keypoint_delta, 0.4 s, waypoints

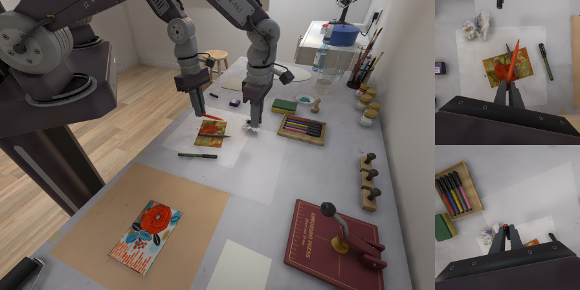R 117 387 537, 6 100 6, -50 8 -86, 13. L -71 404 619, 13 98 -12, -65 0 -76, 9. Camera 482, -1 68 74, 100 2 0

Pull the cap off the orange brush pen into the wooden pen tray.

R573522522568478504592482524 L500500500506500507494500493
